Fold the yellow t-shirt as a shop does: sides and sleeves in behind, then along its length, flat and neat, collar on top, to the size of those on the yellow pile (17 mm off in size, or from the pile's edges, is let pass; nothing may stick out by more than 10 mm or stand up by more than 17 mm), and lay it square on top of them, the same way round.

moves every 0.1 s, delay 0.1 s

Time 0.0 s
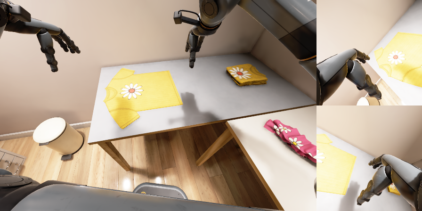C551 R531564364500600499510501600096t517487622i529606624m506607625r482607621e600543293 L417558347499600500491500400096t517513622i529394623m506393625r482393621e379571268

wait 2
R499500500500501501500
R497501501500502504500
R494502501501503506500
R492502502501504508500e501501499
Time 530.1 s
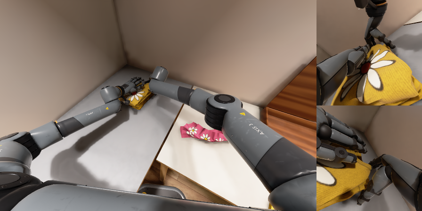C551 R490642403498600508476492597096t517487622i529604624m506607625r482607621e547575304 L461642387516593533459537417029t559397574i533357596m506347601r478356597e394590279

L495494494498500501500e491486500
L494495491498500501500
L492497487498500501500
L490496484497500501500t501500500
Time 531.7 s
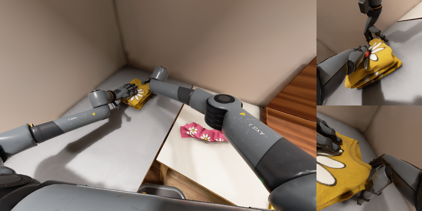C551 R490642403498600508476492597096t517487622i529604624m506607625r482607621e547575304 L452643372512596524458527413029t561398574i533357596m506347601r478356597e384581271

L500507499
L500506500499500500500t497499500
L500505501
L500504501m500500501
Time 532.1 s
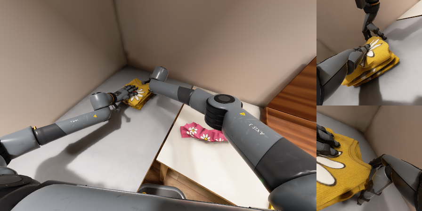C551 R490642403498600508476492597096t517487622i529604624m506607625r482607621e547575304 L452646372512596524458527414029t560398574i533357596m506347601r478355597e385583271

L500503500
hold
hold
L501502501t499499500m500501502
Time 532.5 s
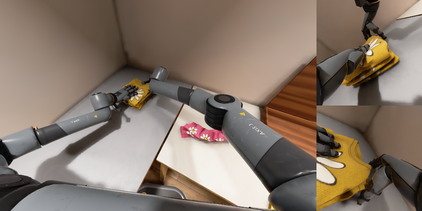C551 R490642404498600508476492597096t517487622i529604624m506607625r482607621e547575304 L452647373512596525458527414029t558397574i533357596m506346601r478355596e385583271

L501502503t501500500r500502502
L501501503t500500501m500502502
L502501503t499500500m500501500
L502502504t499500500m500501500
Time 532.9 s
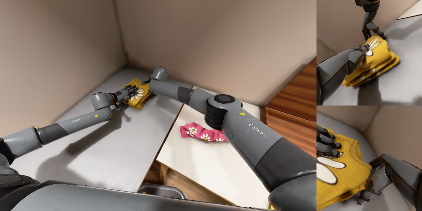C551 R490642404498600508476492597096t517487622i529604624m506607625r482607621e547575304 L452647373512596525458528414029t559397574i533357596m506347602r478355596e385584271

L502502504t501500500m500501501
L502501503t499499500
L502501503r500502502
L501501504t500500499
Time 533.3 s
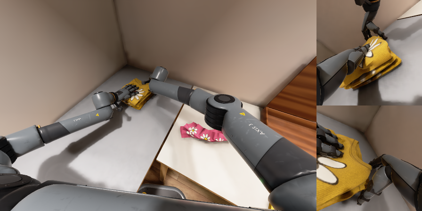C551 R490642404498600508476492597096t517487622i529604624m506607625r482607621e547575304 L453647375512596525458528414029t560397574i533357596m506347601r478356596e386584272

L501502504t498500500
L502502504t499500500
L502501503
L502501503
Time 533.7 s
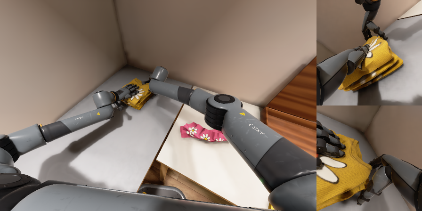C551 R490642404498600508476492597096t517487622i529604624m506607625r482607621e547575304 L454647376512596525458528414028t558397574i533357596m506347602r478356597e387584274

L501501503
L501501502
hold
Lm500499500
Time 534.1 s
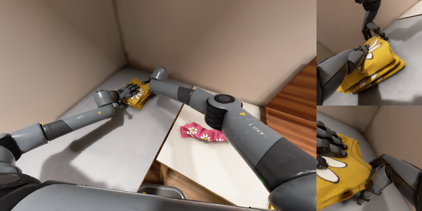C551 R490642403498600508476492597096t517487622i529604624m506607625r482607621e547575304 L454647377512596524458527414028t558397574i533357596m506348602r478356597e387584275

Lr500501501
hold
R501496502 L500496500m500501501r500500501
R502493504 L500490500m500501500
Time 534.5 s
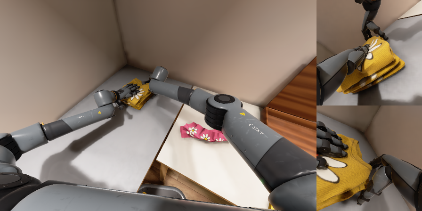C551 R490642404498600508476492597096t517487622i529604624m506607625r482607621e547575304 L454647377512596524458527413029t558397574i533357596m506346601r478356597e387584275

R503490504 L500487500
R503490502500501500500 L501487500
R503489501 L500487500r500500499
R502490501 L500487500
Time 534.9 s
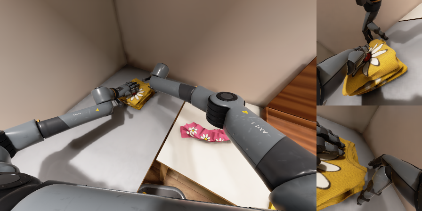C551 R491637405498600508477492597096t517487622i529604624m506607625r482607621e548573304 L454642377512596524458527413028t558397574i533357596m506347601r478356598e386581275

R503489500 L500488500
R503489499500501500500 L501488500
R504487498500502500500 L501488500
R504486496e515491502 L500488500
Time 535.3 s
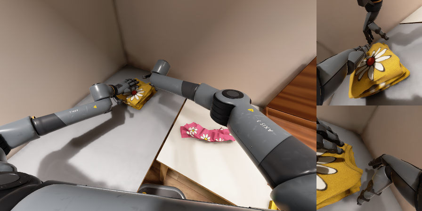C551 R492633405498600508478492597096t517487622i529604624m506607625r482607621e551571305 L454637377512596524458527413028t558397574i533357596m506347601r478356597e385578275

R506485494501502501500 L500488500
R507485492501502502500t500501500i500501500m500499500r500499500 L501488501499500501500
R509486491500502502500 L501488501e499486507
R509486490500502502500t500499500m500501500r500499500 L500489501498501501500e498485505
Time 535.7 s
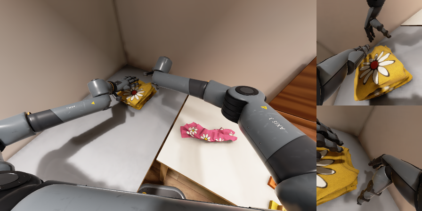C551 R495626402497600509481490598096t517488622i529605624m506606625r482606621e560569306 L454632378511597523458526413028t558397574i533357596m506347601r478356597e384574276

R508487489501503503500t500500501m500499500 L500489502e499488505
R507488489501503503500i500499500r500499500 L500488502498500501500
R507490489500502502500 L501488502497499501500
R507491489500502502500t500502501m500499500r500499500 L501489503497500501500
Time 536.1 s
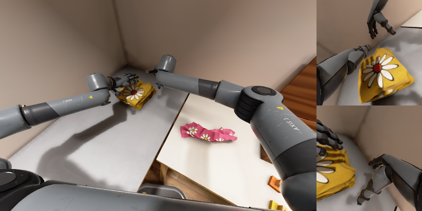C551 R498621398493599511486488598096t517488622i529604624m506606625r482605621e569568305 L454627378510597520457523413028t558397574i533357596m506347601r478356597e383568279

R506492488501502502500 L501489503498500502500
R506492487501502502500m500499500r500499500 L501488503498500502500
R506492486501502502500m500499500 L501489503497500501500
R505492486502502502500t500501500i500499501m500498500r500499500 L501489504496500501500
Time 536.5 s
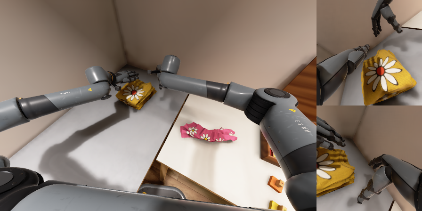C551 R501617392491599512489487598096t517490623i529604624m506605625r482604621e577568303 L455622380508598516457518412028t558397574i533357596m506347601r478356597e384565281

R504494485502502502500 L501489504496500502500
R505495484501503502500r500499500e515499494 L501489504496500502500
R505494483501503503500 L501490504496500502500
R504495483502502503500t500501500i500499500m500499500r500499500 L501490504496500502500
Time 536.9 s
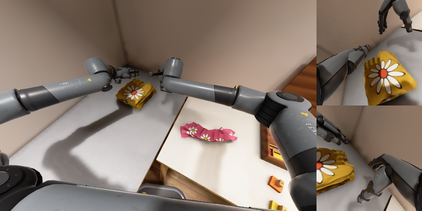C551 R503614386488598516493483598096t517491623i529603625m506603625r482603621e583568300 L455618381506599510456512411028t558397574i533357596m506347601r478356597e385561284

R503497482502502502500i500499500r500499500 L501489504496500502500
R503497483502502502500 L501490504496500502500
R502499489 L500494503
hold
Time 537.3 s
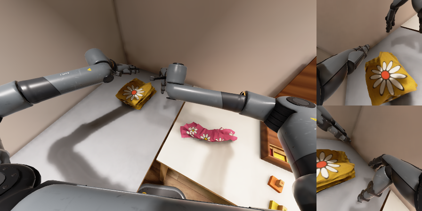C551 R504612379485597519497480598094t517492623i529602625m506602625r482602621e589570297 L455614383503600505456505410028t558397574i533357596m506347601r478356597e387559288

R500500500
hold
Li500501501
Lt510507505i499505506m500502503r500500501
Lt523532521i499512513m500512512r501505506
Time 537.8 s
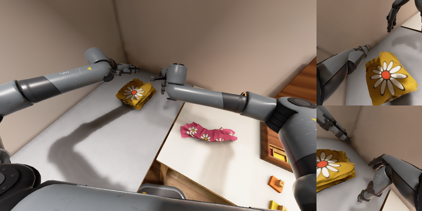C551 R504612378485597519497480598094t517492623i529602625m506602625r482602621e590570296 L455614383503600504456505410028t558397574i533357596m506347601r478356597e387559288

Lt514562538i497527522m500529519r501513512
Lt480586545i497527520m500534519r503527519
Lt446584531m500532511r502524515
Lt449558513i499514507m500519505r502517509
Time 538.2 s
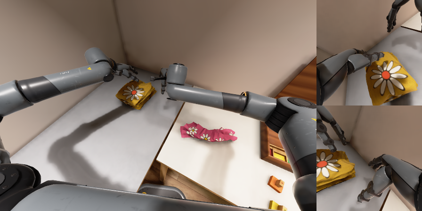C551 R504612378485597519497480598094t517492623i529602625m506602625r482602621e590570296 L455614383503600505456505410059t575452610i531380617m506374620r480369609e387559288

Lt464532499i499507503r501513506
Lt485514497r501509504
Lt492504499i500502501m500503500r501508502
L505500506t496500500m500503500
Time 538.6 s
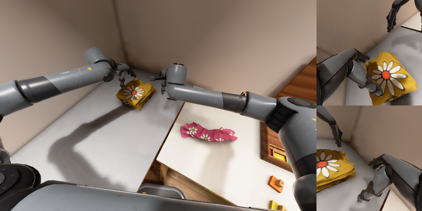C551 R504612378485597519497480598094t517492623i529602625m506602625r482602621e590570297 L455614383503600505456505410096t521511623i529394624m506392625r482391620e387559288

L510500514499500501500t498498501i500502501m500502500r500502500
L513500518t499499500i500501500r500503500
L513501519t500495501i500504501m500502500r500504500
L512502517499500500500t499497501m500504500e515502515
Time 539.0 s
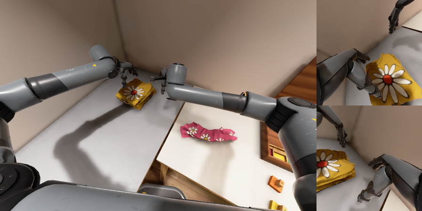C551 R504612378485597519497480598094t517492623i529602625m506602625r482602621e590570297 L458614388502600503456504410096t517510623i529397625m506395625r482395621e391561293

L511501516t500494501i500499499m500501500r500504500
L510501515499500501500t500498500m500501500r500502500
L510503514t500497500i500499499m500505500r500504500
L510502514499500501500t500498500i500499499m500505500r500504500
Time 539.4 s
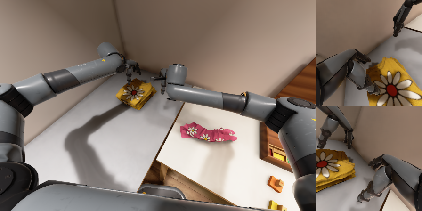C551 R504613378485597519497480598094t517492623i529602625m506602625r482602621e590570297 L463615395501600501456502410088t517504624i528403626m506397625r483400621e398562300

L509503513t500496500i500498498m500505500r500505500
L507503511499500501500t500496500i500497498m500505500r500504500
L506504509498500501500t500496500i500498498m500505500r500505500
L507503509t500496500i500497499m500505500r500505500
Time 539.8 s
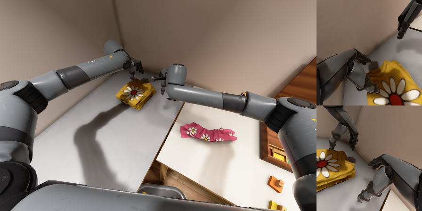C551 R504613378485597519497480598094t517492623i529602625m506602625r482602621e590570296 L466617401500600499456499410080t517501624i528406627m506403625r483405621e405563305

L507505508499500501500t500496500i501492498m500505500r500505500
L506506507t500496500m500505500r500504500
L505507507499500500500t499500500i500498499m500501500r500499500
L504508506t500496500i500505500m500501500r500499500
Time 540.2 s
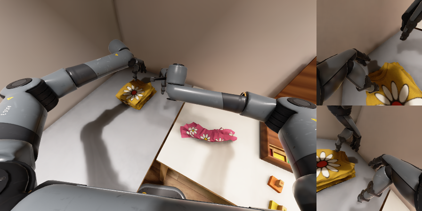C551 R504613378485597519497480598094t517492623i529602625m506602625r482602621e590570296 L469619404499600497456497410076t517496624i529398625m506410625r484411621e410564308

L504509506t500497500i500503500m500504500r500505500
L504510505t500496500i499506500m500505500
L503510503t500496500i499510500m500505500
L502507501i499511500m500504500r500503500
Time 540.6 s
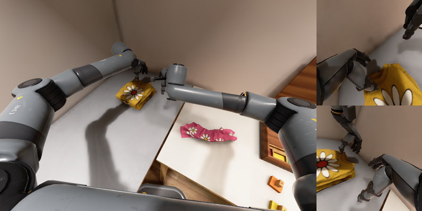C551 R504613378485597519497480598094t517492623i529602625m506602625r482602621e590570296 L471623407499600496456496410069t517493624i528403625m506413625r484414621e414566310

Lt500497500i499510500
L500500500i500498500
Lt500501500i500499500
Lt500498500i500503500m500501500r500501500
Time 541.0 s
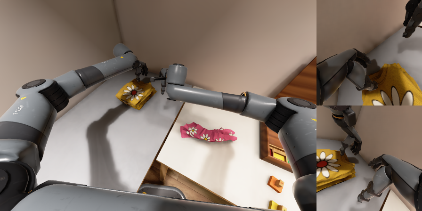C551 R504613378485597519497480598094t517492623i529602625m506602625r482602621e590570296 L471624407499600496456496410058t517490624i527414625m506417625r484417621e415567310

L500504500i500503500
L500509501499500501500t500497500i500503500m500503500r500502500
L500511501498500501500i500503500m500502500
L501509500498500501500t500497500m500503500r500503500
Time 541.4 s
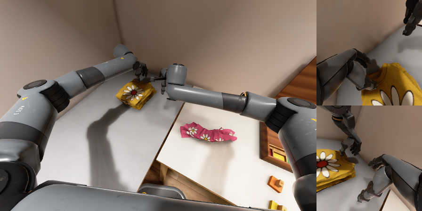C551 R504613378485597519497480598094t517492623i529602625m506602625r482602621e590570297 L471626407498600496456496410055t517488624i527415625m506418625r484418621e416568310

L500509500498500501500i500503500
L500508500t500499500i500500499m500501500r500503500
L500507500499500501500t500495499i500502499m500502499
L499507499499500501500t499497500i500503500m500503500r500503500
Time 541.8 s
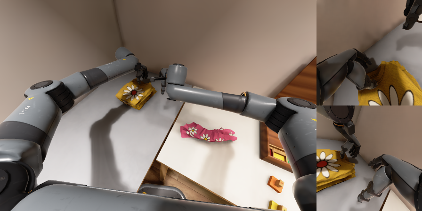C551 R504613378485597519497480598094t517492623i529602625m506602625r482602621e590570296 L471630407497600493456493411050t517486624i527419625m506421625r485421621e419569311

L500506499499500501500i500505500
L500506499t500498500i500502500m500501500r500503500
L500505499499500500500t500499500i500501500m500501500r500501500
L499504498t500496500i500505500m500504500r500503500
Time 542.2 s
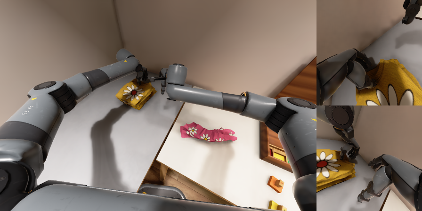C551 R504613378485597519497480598094t517492623i529602625m506602625r482602621e590570296 L471633407496600492456491411043t517483624i526423625m506423625r485424621e420570311

L499503498r500503500
L499502498499500501500t500496500m500505500r500504500
L499501498t501500500i500500501m500501500r500505500
L499500498t500496499i500502500m500501500r500505500
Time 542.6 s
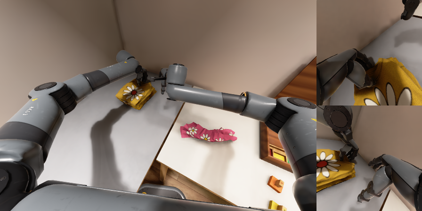C551 R504613378485597519497480598094t517492623i529602625m506602625r482602621e590570296 L471635406496599490456489411036t517479624i526427625m506427625r485427621e420570311

L499500498t501492498i500505499m500502499r500504500
L499499498t500489498i499507498m500503499r500503500
L498499497
L498500497i500503500m500503500r500502500
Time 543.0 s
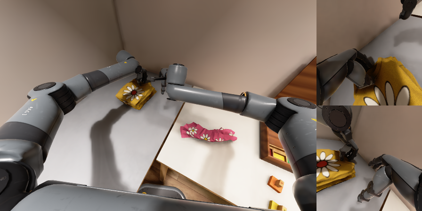C551 R504613378485597519497480598094t517492623i529602625m506602625r482602621e590570296 L471635405495599490456489411025t517472622i526431624m506430624r486432621e419570311

L499500497t500497500i500502500r500502500
L499500498t500497500i500502500m500503500r500503500
L499500498t500497500i500503500m500503500r500503500
L499500498t500497500i500503500m500503500r500503500
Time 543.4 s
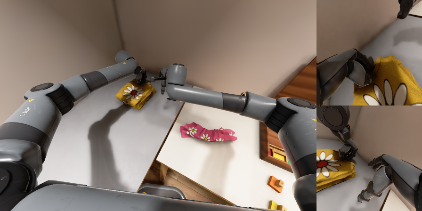C551 R504613378485597519497480598094t517492623i529602625m506602625r482602621e590570296 L470635404495599490456489411017t517467622i525435624m506433624r486435621e418570310

L499500498t500497500i500503500r500503500e497496500
L499500498t500497500i500503500m500503500r500503500
Lt500497500i500503500r500503500
L499499499t500497499i500503500m500503500r500503500
